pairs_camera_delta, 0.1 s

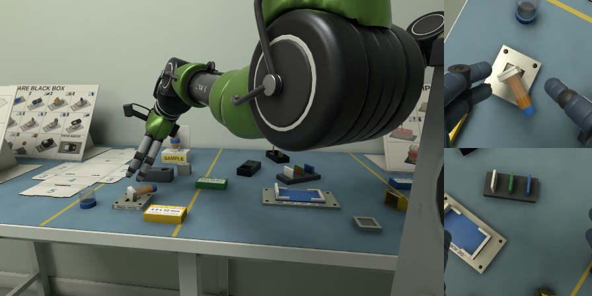R 286 -44 620, -25 66 71, 83 -24 51, 126, tips 0 -75 146, 12 74 147, -12 74 147. L -195 46 598, -48 87 11, -23 -24 94, 50, tips 0 34 146, 12 -33 146, -12 -32 146. Camera 279, 0 -97 -25

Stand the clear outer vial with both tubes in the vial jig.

L: position x=+5 y=+3 z=+1 rotation rx=+0.2 ry=-0.6 rz=-0.9 thumb thumb_x=+0 thumb_y=+0 thumb_z=+0 index index_x=+0 index_y=+0 index_z=+0 middle middle_x=+0 middle_y=+0 middle_z=+0
